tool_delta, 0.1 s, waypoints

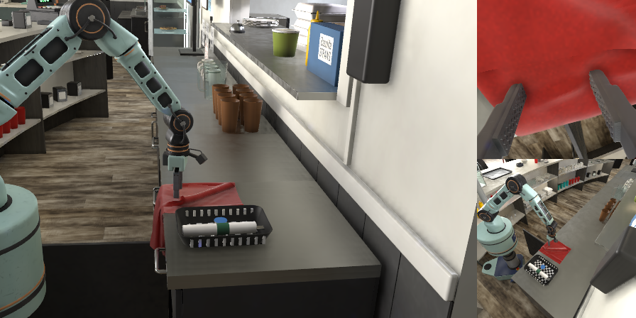R -159 635 1431, 0 100 0, -2 0 -100, 59. Camera 642, 1 34 94, 100 -4 0

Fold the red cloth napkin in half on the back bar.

R555483502501500500501
